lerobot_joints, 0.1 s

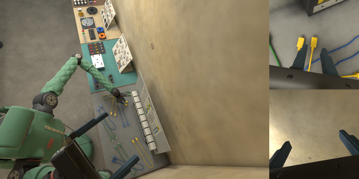R joints 113 1 0 83 42 -102 31, 634 -122 2121, 77 64 0, 59 -72 -36, 110. L joints 32 75 -58 114 54 -45 24, 675 451 912, 46 -18 -87, -36 -93 0, 31. Torso joints 840. Base. Camera 636 -172 2463, 9 45 -89, 100 -1 10
{"right_j1.pos": 112.8, "right_j2.pos": 1.4, "right_j3.pos": 0.4, "right_j4.pos": 82.6, "right_j5.pos": 41.8, "right_j6.pos": -101.7, "right_j7.pos": 30.6, "right_grip.pos": 100, "left_j1.pos": 32.4, "left_j2.pos": 74.8, "left_j3.pos": -58.4, "left_j4.pos": 114.4, "left_j5.pos": 54.4, "left_j6.pos": -45.3, "left_j7.pos": 24.4, "left_grip.pos": 28, "t1.pos": 839.7, "forward.pos": 0.0, "left.pos": 0.0, "turn_left.pos": 0.0}

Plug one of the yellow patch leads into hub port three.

{"right_j1.pos": 112.8, "right_j2.pos": 1.4, "right_j3.pos": 0.4, "right_j4.pos": 82.5, "right_j5.pos": 41.8, "right_j6.pos": -101.7, "right_j7.pos": 30.5, "right_grip.pos": 100, "left_j1.pos": 32.2, "left_j2.pos": 73.3, "left_j3.pos": -58.3, "left_j4.pos": 113.3, "left_j5.pos": 52.8, "left_j6.pos": -45.9, "left_j7.pos": 26.2, "left_grip.pos": 21, "t1.pos": 839.6, "forward.pos": 0.0, "left.pos": 0.0, "turn_left.pos": 0.0}
